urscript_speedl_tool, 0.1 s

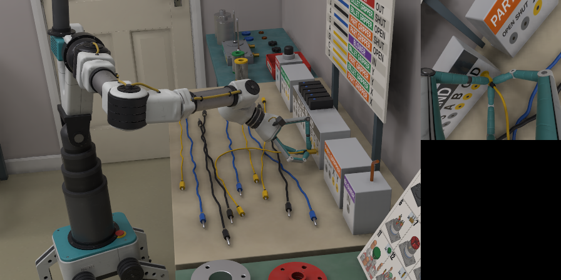R 257 840 1534, 80 60 -4, -60 78 -19, 10, tips 0 -11 164, 9 6 166, -10 6 166. Base. Camera 877, -3 45 89, 100 6 0

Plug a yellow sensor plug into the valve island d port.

speedl(in_tool([-0.005, -0.006, 0.005, 0.00, 0.00, 0.00]), a=5)
rq_move(245)
set_thumb([0.000, 0.000, 0.000])
set_index([0.000, 0.000, 0.000])
set_middle([0.000, 0.000, 0.000])
set_base([0.000, 0.000, 0.00])
